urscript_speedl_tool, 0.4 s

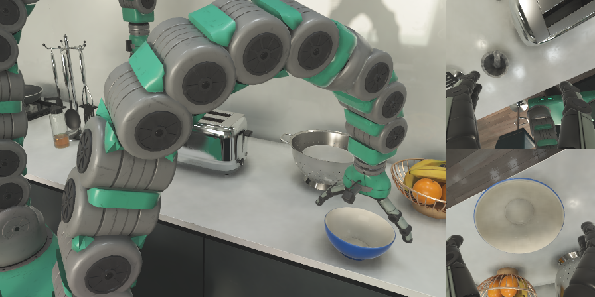R 316 463 651, 13 98 16, -72 -2 69, 126, tips 0 -97 130, 12 96 132, -12 97 132. L -236 278 1068, 0 100 0, 55 0 -83, 126, tips 0 75 145, 12 -74 147, -12 -74 147. Camera 545, 1 41 91, 100 -3 0

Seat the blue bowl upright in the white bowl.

speedl(in_tool([0.012, -0.001, 0.056, 0.00, 0.00, 0.00]), a=5) # right
rq_move(0) # right
set_thumb([0.000, 0.004, 0.001]) # right
set_index([0.000, -0.005, 0.003]) # right
set_middle([0.000, -0.003, -0.001]) # right
speedl(in_tool([0.000, 0.000, 0.000, 0.00, 0.00, 0.00]), a=5) # left
rq_move(0) # left
set_thumb([0.000, 0.000, 0.000]) # left
set_index([0.000, 0.000, 0.000]) # left
set_middle([0.000, 0.000, 0.000]) # left
